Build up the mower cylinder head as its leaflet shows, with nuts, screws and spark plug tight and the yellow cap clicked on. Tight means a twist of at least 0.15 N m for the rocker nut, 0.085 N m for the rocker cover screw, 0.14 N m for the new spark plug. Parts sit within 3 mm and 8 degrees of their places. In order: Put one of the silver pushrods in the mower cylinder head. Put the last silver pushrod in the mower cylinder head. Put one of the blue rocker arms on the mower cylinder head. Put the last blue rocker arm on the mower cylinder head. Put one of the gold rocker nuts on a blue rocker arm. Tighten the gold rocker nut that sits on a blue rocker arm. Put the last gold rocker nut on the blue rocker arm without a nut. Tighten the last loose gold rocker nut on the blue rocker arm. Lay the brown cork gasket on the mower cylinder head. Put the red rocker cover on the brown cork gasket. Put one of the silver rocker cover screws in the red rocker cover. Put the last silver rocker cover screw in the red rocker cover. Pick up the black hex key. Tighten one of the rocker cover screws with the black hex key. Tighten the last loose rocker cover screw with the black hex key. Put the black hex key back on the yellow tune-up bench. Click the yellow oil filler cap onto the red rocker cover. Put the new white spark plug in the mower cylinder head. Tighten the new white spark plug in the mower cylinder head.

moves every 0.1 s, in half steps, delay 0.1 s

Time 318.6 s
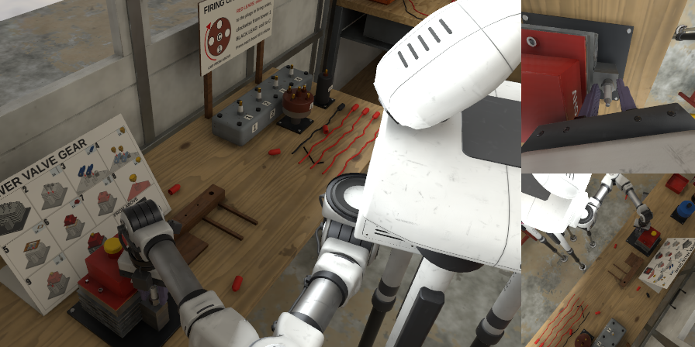C540 R456716397500600500600500496031e513659327

R500500500500384500500
R500500502500384500500
R500500500500384500500
R500500500500386500500e504482502
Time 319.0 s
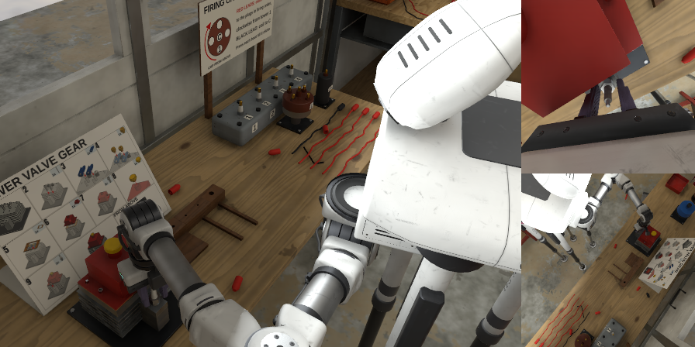C540 R456716398500600499568500574031e513653328

R500500500500386500500
R500498500500384502500
R500498500500384502500
R502500500500384500500
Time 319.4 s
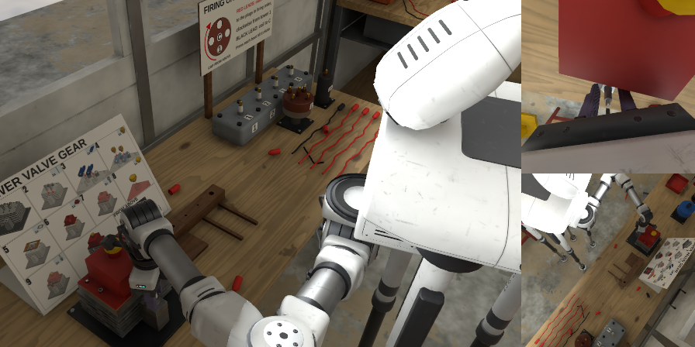C540 R456716398500600499488501599031e514648329

R500500500500384500500
R500500500500384500500e504476506
R500500500500384500500e500508496
R500500500500386500500
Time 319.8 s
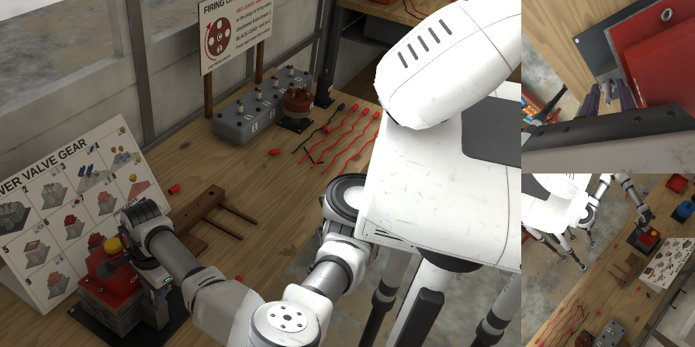C540 R456716398500600500416501554031e515644330

R500500500500386500500e502484504
R500498500500384500500
R500500500500410500500
R498500500500456500500
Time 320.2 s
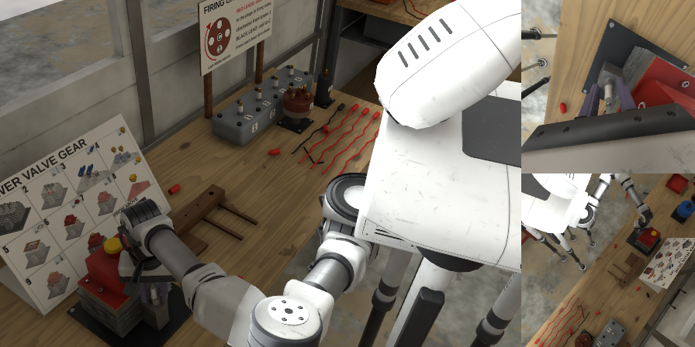C540 R456716398500600500402500479031e515639332

hold
R500500500
hold
R500500500500500500486
hold
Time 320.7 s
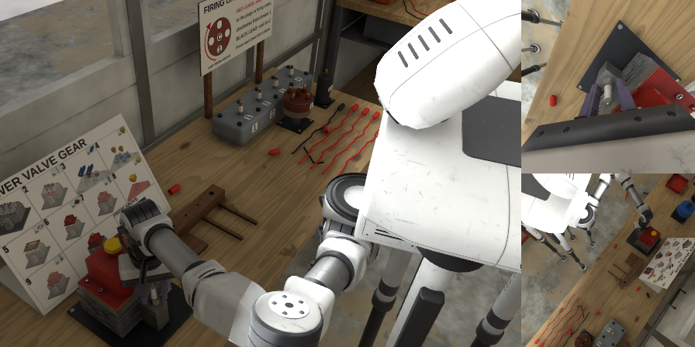C540 R456716398500600500404500473031e515639332

hold
hold
hold
hold
R500500500500526500500
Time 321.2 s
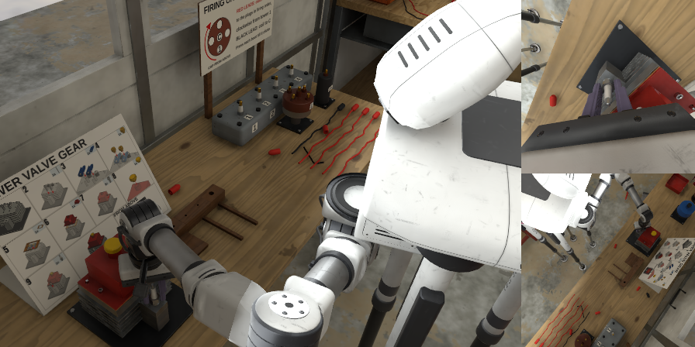C540 R456716398500600500404500474023e515639332

R500500500500572500500
R500500500500604500500
R500500500500614500500e497538488
R500500500500616500500
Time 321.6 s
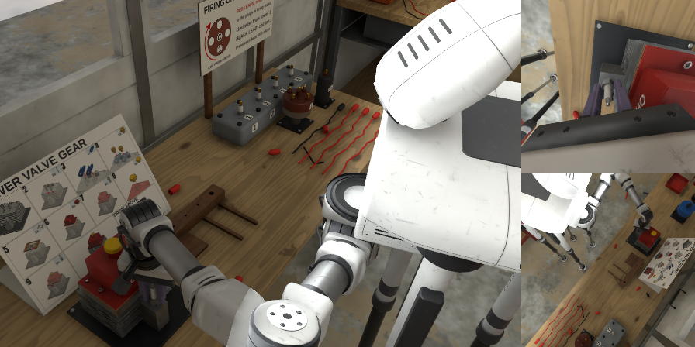C540 R456716398500600500408501540023e514645330

R500500500500616500500
R502500500500614500500
R502502500500614500500
R502502500500616500500
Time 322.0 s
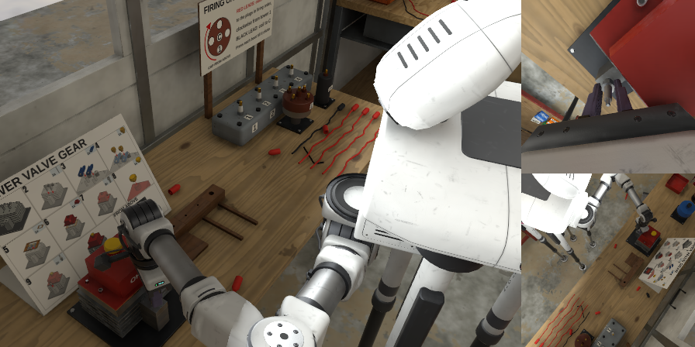C540 R456716398500600500470500595023e514651328

R500502500500616500500
R500502500500616500500
R500500500500616500500e496530496
R500500500500614498500
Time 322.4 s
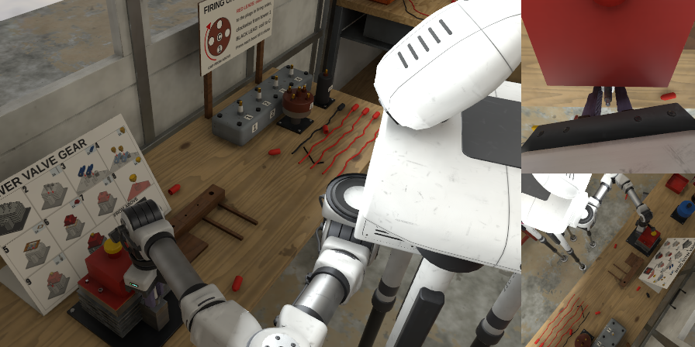C540 R456716398500600500554501584023e513657327

R502502500500614500500
R502502500500616500500
R500502500500616500500
R500502500500616500500
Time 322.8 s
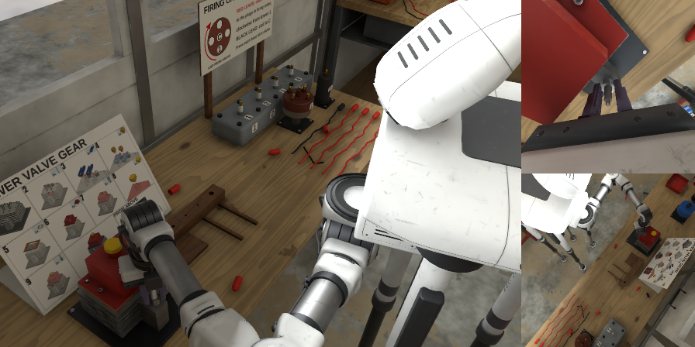C540 R456716397499600500600501503023e513661327

R500502500498616500500
R500502500498614500500
R500502500500614500500
R500502500500616500500e498526498
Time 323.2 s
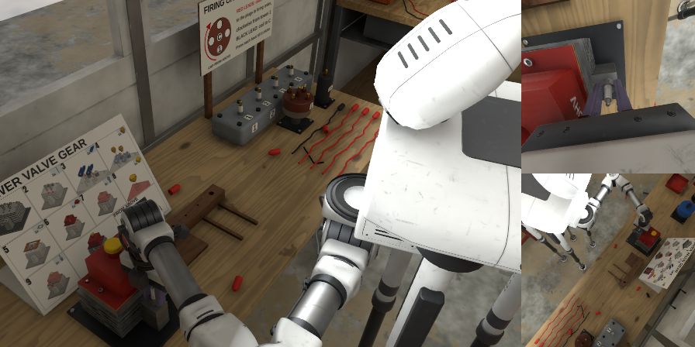C540 R456716397499600500567501426023e512665327

R500502498500616500500
R500502500500616500500
R500502500498614500500
R500502500498614500500
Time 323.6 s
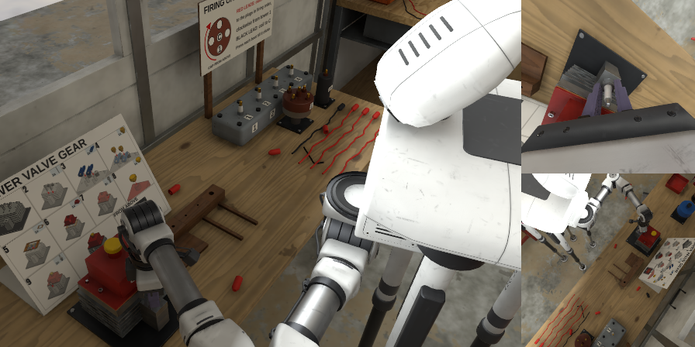C540 R456716397500600500498500400023e512668327

R500502500500616500500
R500502500500590500500
R500502498498544500500
hold
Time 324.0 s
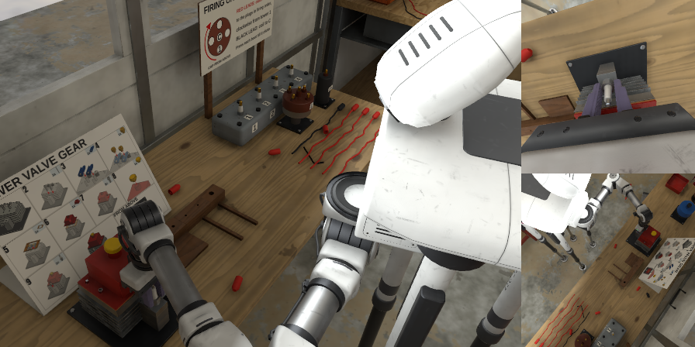C540 R456716398500600501440500420023e511670327

hold
R500502500500498500515
R500502500500498500508
hold
hold
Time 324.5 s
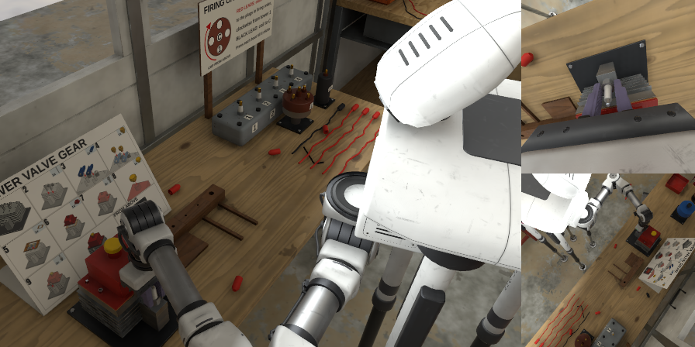C540 R456716398500600500440500420035e511670327

R500500500500492500500
R500500500500452500500e500502500
R500500500500410500500
R500500500500388500500
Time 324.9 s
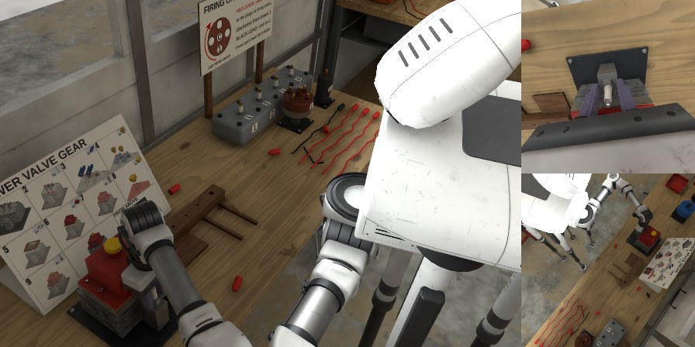C540 R456717398500600500481500402031e511670327

R500500498500384500500
R500500500500384500500
R500500500500386500500
R500500500500386500500
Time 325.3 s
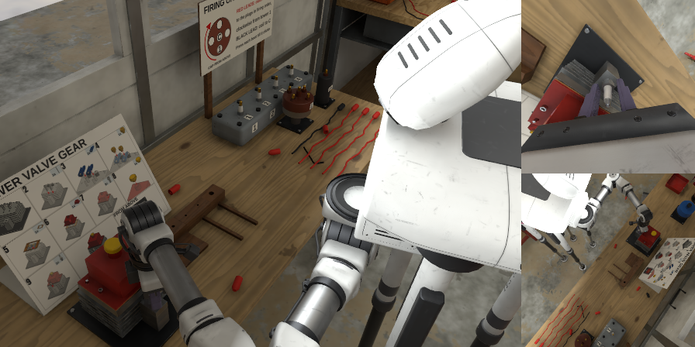C540 R456717397500600500563500422031e512666327

R500500500500384500500e502494498
R500500502500384500500
R500500500500384500500
R500500500500386500500
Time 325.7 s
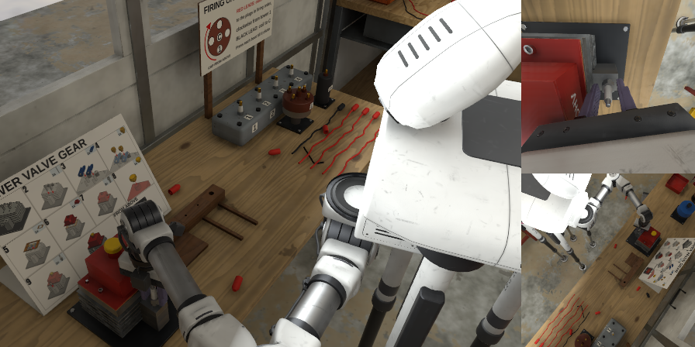C540 R456717397500600499599500487031e512663327

R500500500500386500500
R500500500500384502500
R500500500500384502500
R500500500502386500500
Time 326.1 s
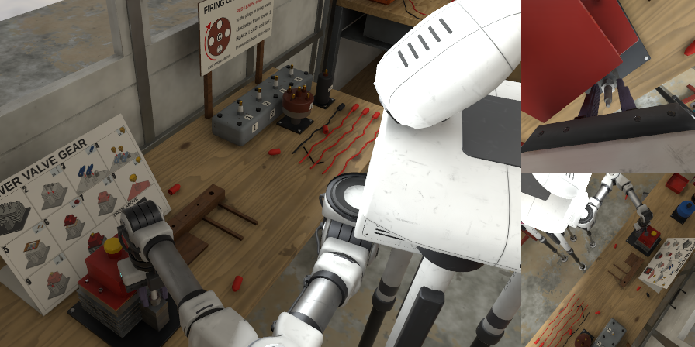C540 R456717398500600499574501567031e513659327

R500500500502386500500
R500500500500384500500
R500498500500384500500
R500498500500384500500
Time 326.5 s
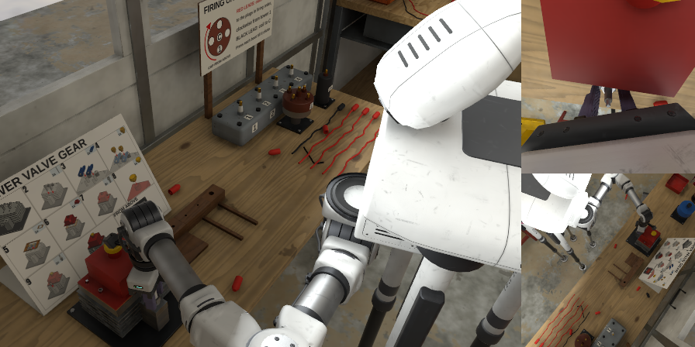C540 R456716398500600500487500599031e513653328

R500500500500384500500e502478506
R500500500500386500500
R500500500500386500500
R500500500500384500500
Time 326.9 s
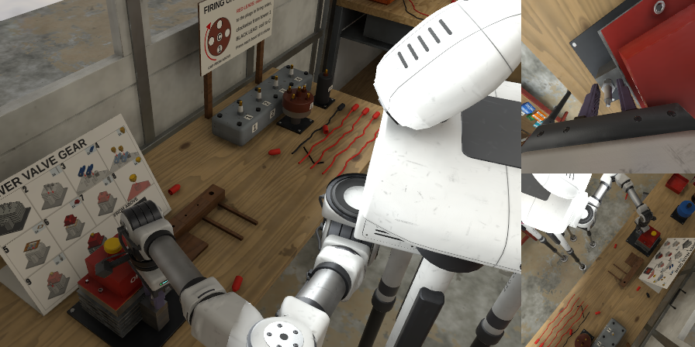C540 R456716398500600500422500563031e514648329

R500500500500384500500e504474506
R500500500500386500500
R500500498500394500500
R502500500500432500500
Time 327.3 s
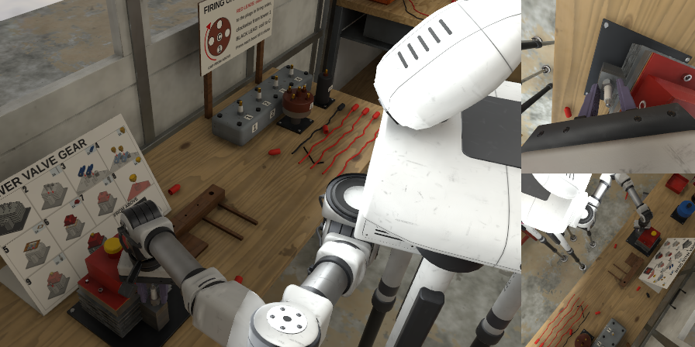C540 R456717398500600500401500484031e515642331

hold
R500500500500496500500
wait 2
R500500500500502500486
hold
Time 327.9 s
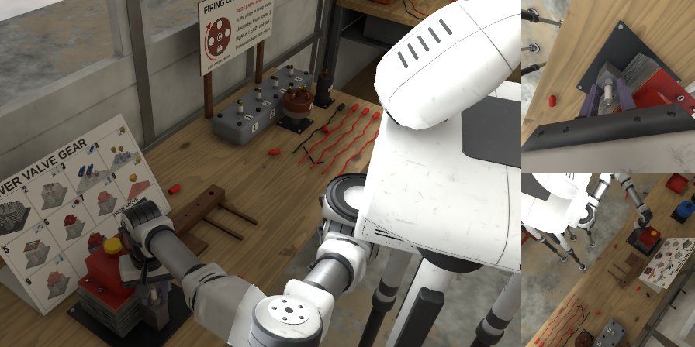C540 R456717398500600500404500473031e515640331

R500500500500500500500
hold
hold
hold
R500500500500508500500
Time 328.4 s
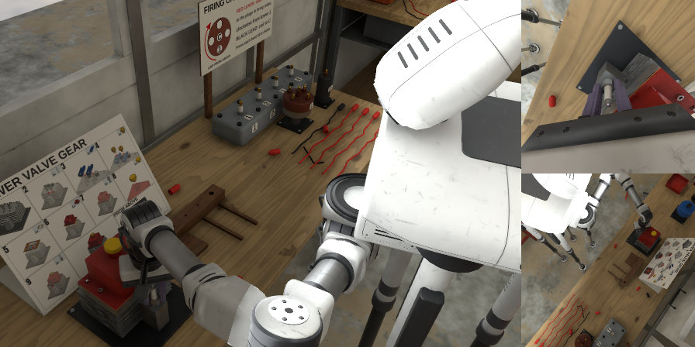C540 R456717398500600500404500473023e515641331

R500500500500548500500
R500500500500592500500
R500500500500612500500e495536490
R500500500500614500500
